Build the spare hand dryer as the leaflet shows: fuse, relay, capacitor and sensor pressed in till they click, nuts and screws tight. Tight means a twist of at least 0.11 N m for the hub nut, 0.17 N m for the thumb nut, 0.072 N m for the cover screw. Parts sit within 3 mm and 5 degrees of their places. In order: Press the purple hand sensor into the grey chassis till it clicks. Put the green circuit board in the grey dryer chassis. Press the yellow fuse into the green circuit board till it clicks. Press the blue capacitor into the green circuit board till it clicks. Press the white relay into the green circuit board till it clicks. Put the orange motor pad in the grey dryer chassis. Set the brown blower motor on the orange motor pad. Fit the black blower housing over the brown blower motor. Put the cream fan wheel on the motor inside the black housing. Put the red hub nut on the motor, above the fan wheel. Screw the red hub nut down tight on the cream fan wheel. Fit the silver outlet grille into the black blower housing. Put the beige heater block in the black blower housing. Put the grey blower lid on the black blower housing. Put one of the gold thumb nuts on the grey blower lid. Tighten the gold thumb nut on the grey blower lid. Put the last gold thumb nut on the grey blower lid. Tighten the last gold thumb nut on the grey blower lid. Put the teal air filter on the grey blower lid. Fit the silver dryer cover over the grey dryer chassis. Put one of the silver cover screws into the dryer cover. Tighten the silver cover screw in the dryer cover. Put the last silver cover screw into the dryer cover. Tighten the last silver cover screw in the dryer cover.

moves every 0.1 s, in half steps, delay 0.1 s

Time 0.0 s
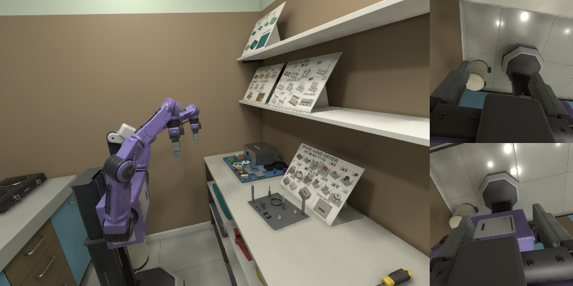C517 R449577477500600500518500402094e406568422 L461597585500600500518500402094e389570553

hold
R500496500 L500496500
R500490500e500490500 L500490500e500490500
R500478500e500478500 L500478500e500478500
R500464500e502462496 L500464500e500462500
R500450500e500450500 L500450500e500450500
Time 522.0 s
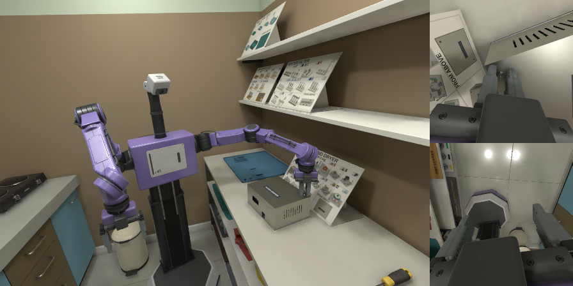C517 R420618380500600500412500453094e380520440 L599638458500600500400500499017e550573526

L498498501500348500500
L500500500500348500500
L500500500500348500500
L500500500500348500500
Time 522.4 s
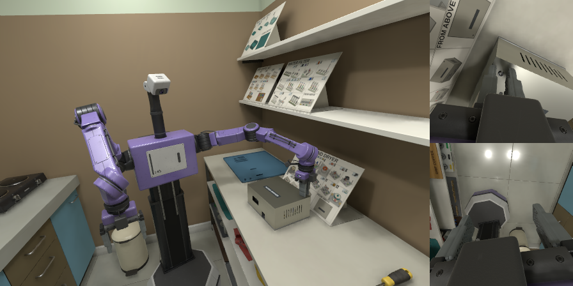C517 R420618380500600500412500453094e379520440 L599638458500600500431500427017e550571525

L500498500500348500500e496486498
L500498500500348500500
L500500500500348500500
L500500500500354500500
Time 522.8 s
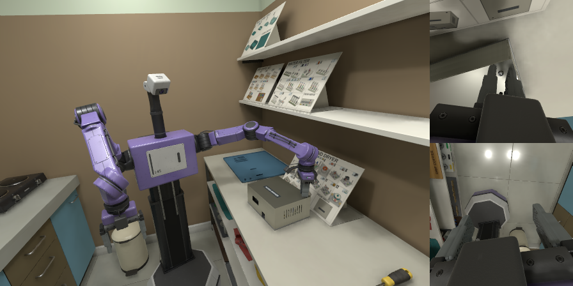C517 R420618380500600500412500453094e380520440 L599638458500600500505500400017e550569524

L500500500499392498500
L500498500499442498483
L498500501500518500500e502508506
L500500500500580500500
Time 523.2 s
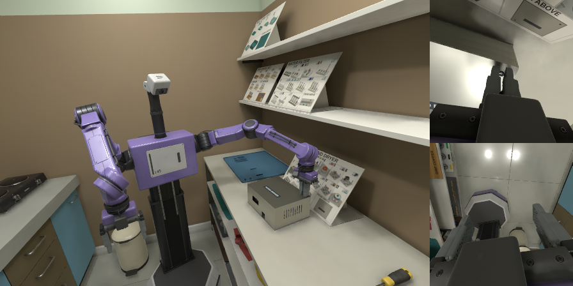C517 R420618380500600500412500453094e380520440 L599638458500600500546500411007e549567524

L500500500500624500500
L500500500500644500500
L500500500500650500500e505520506
L500500500500652500500
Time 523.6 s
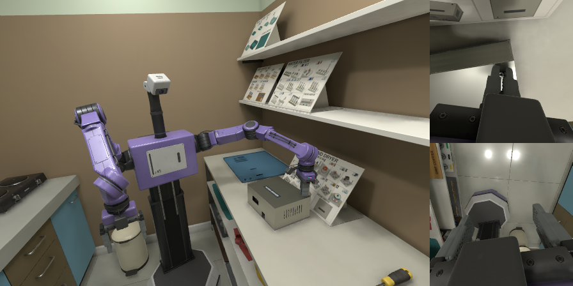C517 R420618380500600500412500453094e380520440 L599638458500600500479500402007e550570525

L500500500500652500500
L499500498500652500500
L499500498500652500500e502516506
L499500498500652500500
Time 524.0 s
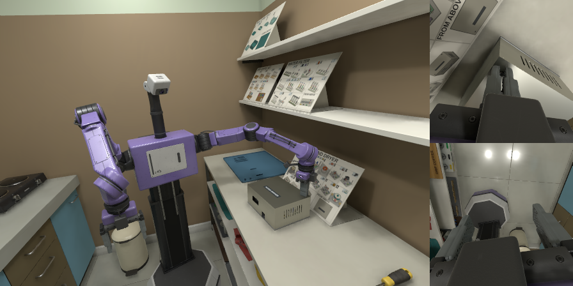C517 R420618380500600500412500453094e379520440 L599638458500600500415500448007e550572526

L499500498500652500500
L499500498500652500500
L499500498500652500500e502516503
L499500498500652500500
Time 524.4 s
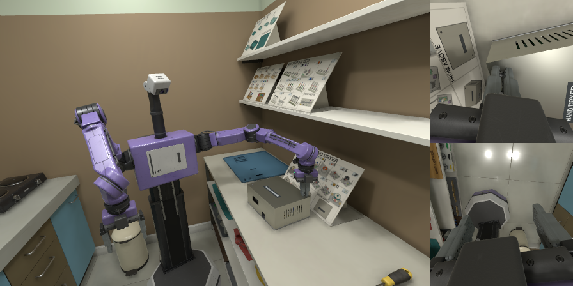C517 R420618380500600500412500453094e379520440 L599638458500600500403500525007e551574526

L499500498500652500500
L497500500500654500500
L497500500500654500500e502514503
L497500500500654500500
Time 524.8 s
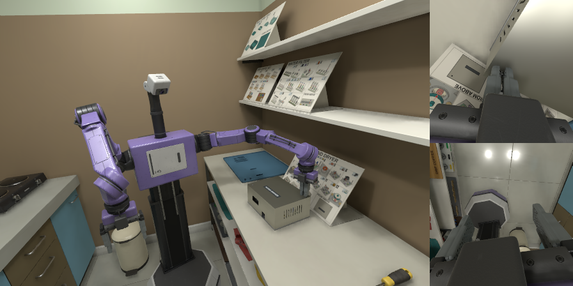C517 R420618380500600500412500453094e379520440 L599638458500600500452500587007e551576527

L500500500500654500500
L500500500500654500500
L500500500500654500500e501514504
L500500500500646500500
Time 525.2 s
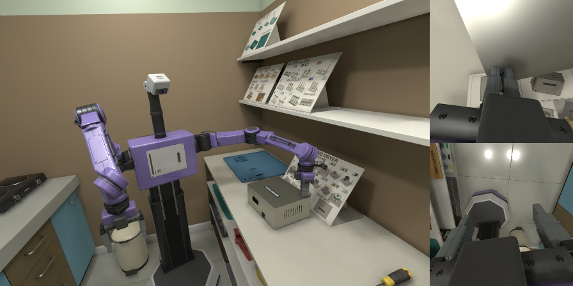C517 R420618380500600500412500453094e379520440 L599638458500600500530500595007e551578527

L499500498500608500500
hold
hold
hold
